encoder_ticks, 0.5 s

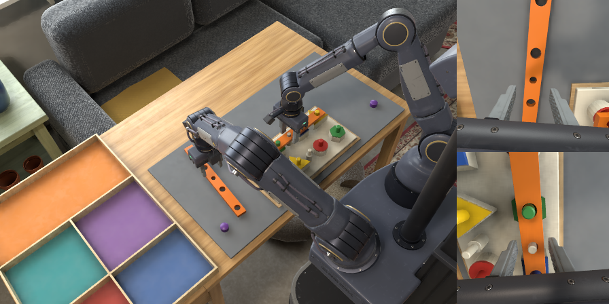R joints -21 45 10 96 -31 54 -39, 447 -9 68, 0 0 -100, 100 0 0, 46. L joints 7 36 4 88 -26 58 5, 517 267 81, 0 0 -100, -11 -99 1, 50. Torso joints 430. Base. Camera -159 672 1233, 48 -34 -81, -65 -75 -7
1813,2561,2166,3136,1694,2666,1599,46,2129,2453,2096,3050,1747,2709,2101,50,430,0,0,2048

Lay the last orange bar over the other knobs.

1821,2495,2180,3141,1715,2721,1574,49,2128,2453,2096,3050,1747,2709,2101,50,430,0,0,2048
